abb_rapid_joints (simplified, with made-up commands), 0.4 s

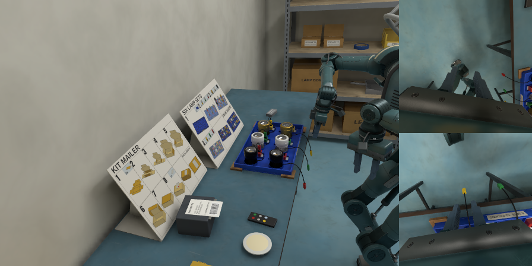R joints 79 53 -98 130 -116 80 90, 359 -178 835, 17 0 -99, 15 99 3, 26. L joints 69 85 -56 132 -82 101 92, 310 335 979, 0 0 -100, 70 -71 0, 39. Torso joints 357. Base. Camera 656 1213 1605, 16 -87 -47, -99 -13 -10
T_ROB_R: MoveAbsJ [78.6,53.0,-97.9,130.4,-116.3,80.0,89.5], v10, fine, tool0;
T_ROB_R: g_MoveTo 26.3;
T_ROB_L: MoveAbsJ [69.0,84.8,-55.7,131.7,-82.5,101.3,91.8], v10, fine, tool0;
T_ROB_L: g_MoveTo 39.0;
Set_torso [356.6];
Set_base [0.0,0.0,0.0];

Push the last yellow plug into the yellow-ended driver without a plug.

T_ROB_R: MoveAbsJ [73.3,50.9,-102.6,125.0,-123.7,74.2,90.3], v150, fine, tool0;
T_ROB_L: MoveAbsJ [69.2,84.7,-55.4,131.6,-82.1,101.6,91.8], v10, fine, tool0;
Set_torso [354.4];
Set_base [0.3,0.0,0.0];
